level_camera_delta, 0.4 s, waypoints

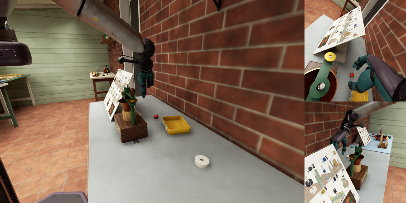R -48 174 679, 1 100 0, -7 0 100, 45, tips 15 17 124, 24 77 125, 6 77 125, -10 41 66, -21 39 59. Base. Camera 348, 0 31 95, 100 2 0

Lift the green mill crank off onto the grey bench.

R434410430500463502501t500500500i500499500m500500500r500500500l500501499
